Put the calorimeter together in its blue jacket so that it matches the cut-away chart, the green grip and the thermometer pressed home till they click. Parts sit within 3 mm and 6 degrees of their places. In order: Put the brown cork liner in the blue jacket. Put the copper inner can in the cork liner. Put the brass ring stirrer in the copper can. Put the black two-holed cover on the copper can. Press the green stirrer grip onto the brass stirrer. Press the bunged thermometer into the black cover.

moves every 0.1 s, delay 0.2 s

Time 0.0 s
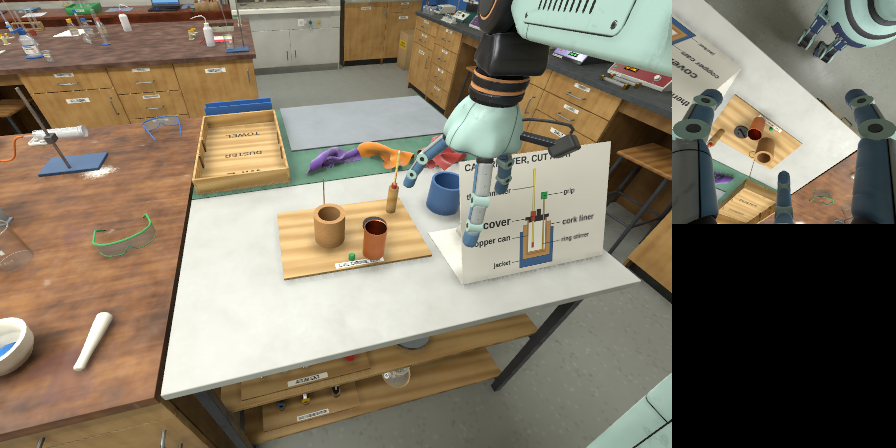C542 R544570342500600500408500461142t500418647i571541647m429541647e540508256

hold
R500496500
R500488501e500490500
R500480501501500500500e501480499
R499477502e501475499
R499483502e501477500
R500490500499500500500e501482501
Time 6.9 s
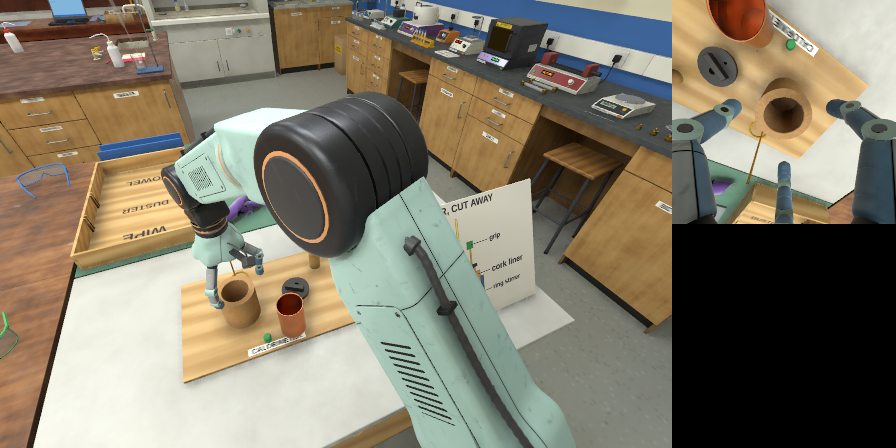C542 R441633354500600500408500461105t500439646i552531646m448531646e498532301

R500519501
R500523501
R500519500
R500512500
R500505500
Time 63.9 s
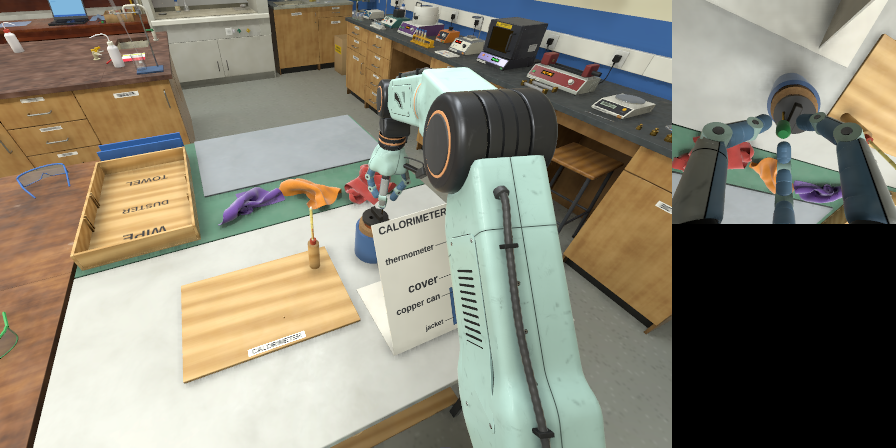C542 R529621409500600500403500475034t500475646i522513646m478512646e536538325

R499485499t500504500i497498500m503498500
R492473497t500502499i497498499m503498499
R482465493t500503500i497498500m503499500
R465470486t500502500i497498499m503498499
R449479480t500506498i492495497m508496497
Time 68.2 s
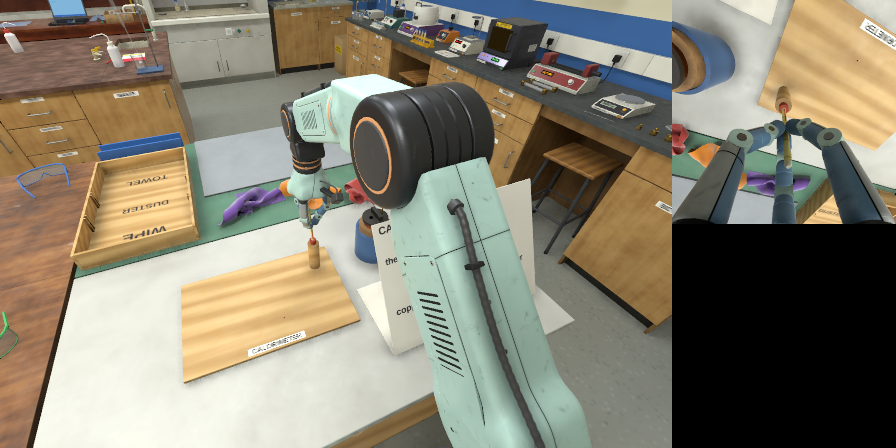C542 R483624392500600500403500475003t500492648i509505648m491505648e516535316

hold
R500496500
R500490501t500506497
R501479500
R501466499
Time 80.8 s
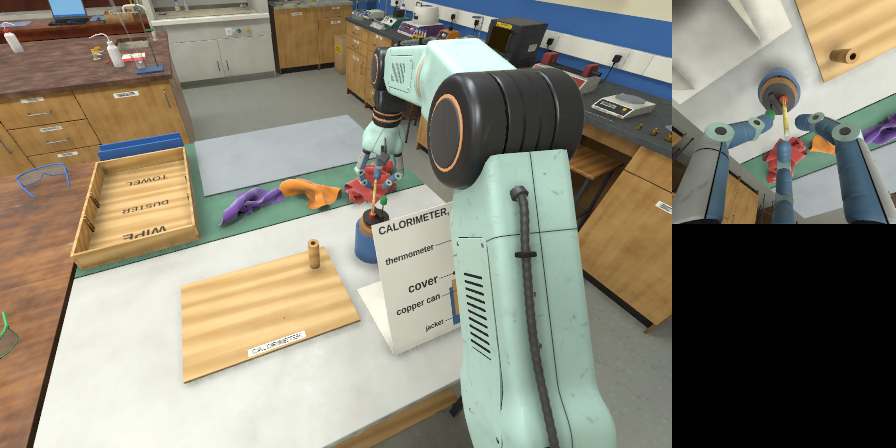C542 R523603406497600504420495560033t500476647i521512646m479512646e534531318

R512488469
R509496477m499501500
R506499486499500499500
hold
R500500499
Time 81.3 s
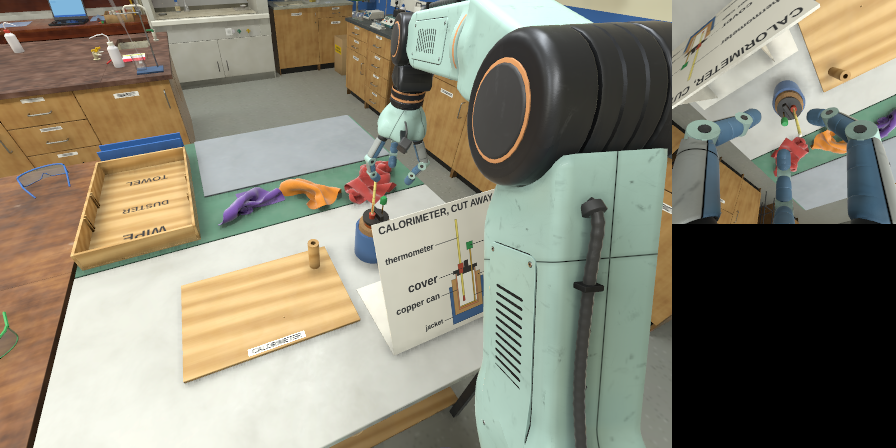C542 R529590392497600504420495560060t500462647i533519646m467519646e537520303

hold
hold
hold
hold
hold
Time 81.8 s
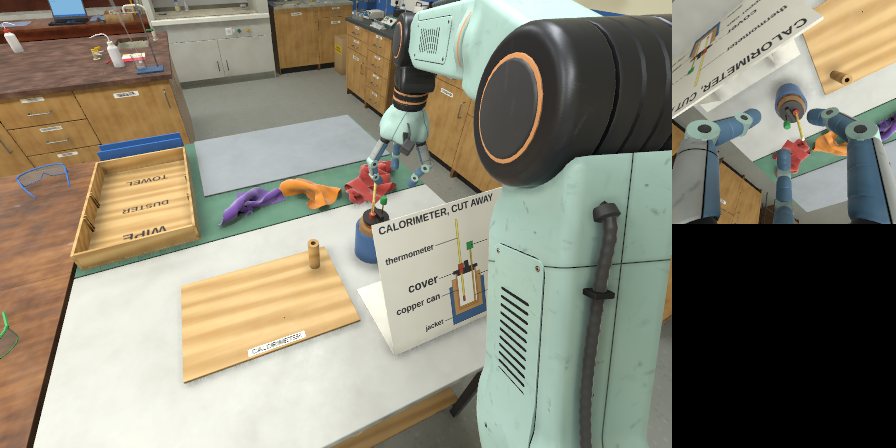C542 R529590390498600503420496560060t500462647i533519646m467519646e537519302

hold
hold
hold
hold
hold
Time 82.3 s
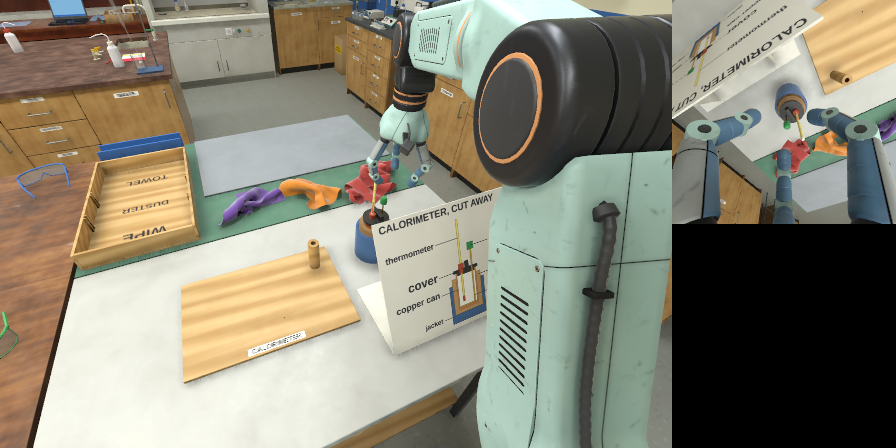C542 R529590390498600503420496560060t500462647i533519646m467519646e537519302

done
